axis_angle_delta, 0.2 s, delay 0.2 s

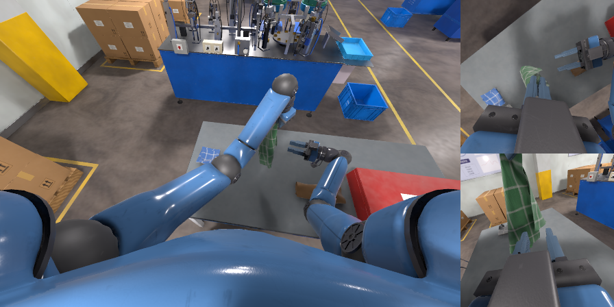R 549 -314 1033, 42 89 -17, 90 -43 0, 36. L 576 -224 1173, 21 -24 -95, -80 -59 -3, 6. Base. Head 0 58. Camera 99 0 1682, 53 0 -85, 0 -100 0

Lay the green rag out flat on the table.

right position: 0.7 1.7 -0.4; rotation: 0.02 0.03 -1.00 0.5; gripper: 3.9
left position: 0.0 0.0 0.0; gripper: 0.3
base: 0.0 0.0 0.0
